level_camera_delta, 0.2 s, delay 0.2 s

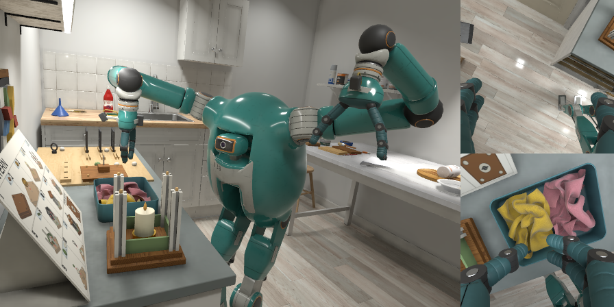R -302 265 948, -4 100 5, -16 -5 99, 22, tips 0 -20 146, 12 19 146, -12 19 147. L 266 113 664, -19 95 -23, -78 0 62, 126, tips 0 75 145, 12 -74 147, -12 -74 147. Base. Camera 451, 2 23 97, 100 -10 0

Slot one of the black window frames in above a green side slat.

R441503614499517500500t500500500i500500500m500500500 L500500500500500500500 B500500500
